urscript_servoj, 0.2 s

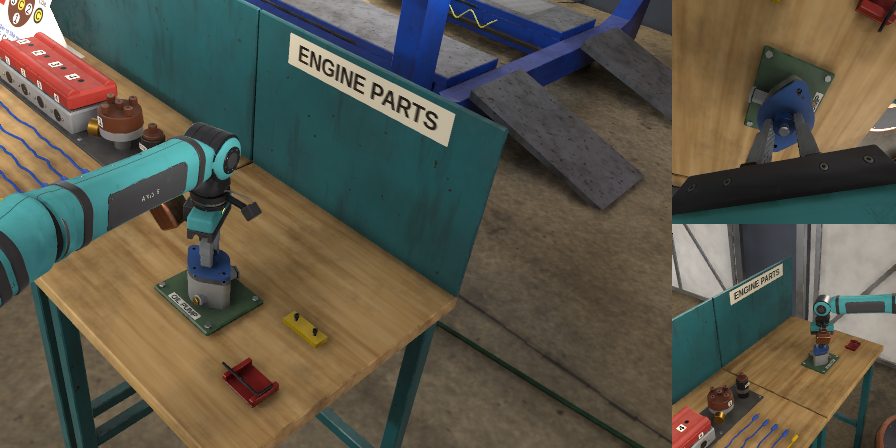R joints -40 0 100 0 80 -106, 513 385 107, 0 0 -100, -55 -84 0, 28. Camera 267 -564 930, 37 71 -60, 91 -39 11
servoj([-0.7067, -0.0038, 1.7501, -0.0030, 1.3916, -1.8550])
rq_move(191)

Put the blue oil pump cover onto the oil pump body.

servoj([-0.7063, -0.0018, 1.7659, -0.0027, 1.3729, -1.8555])
rq_move(255)
